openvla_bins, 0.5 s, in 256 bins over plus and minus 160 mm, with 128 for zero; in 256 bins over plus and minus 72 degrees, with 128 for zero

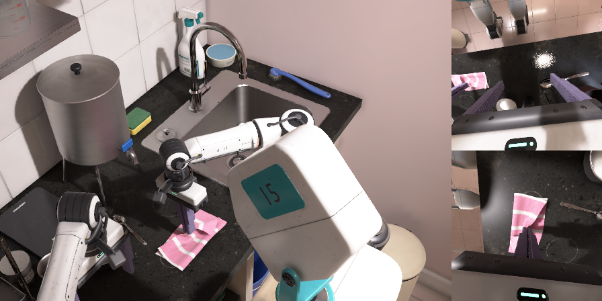R -98 204 1387, 9 75 65, -80 -34 49, 2. L -246 289 1068, 1 72 69, -55 58 -60, 128. Camera 1971, -1 -72 -69

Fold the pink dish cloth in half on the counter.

124 126 137 128 128 128 4 128 128 128 128 128 128 255
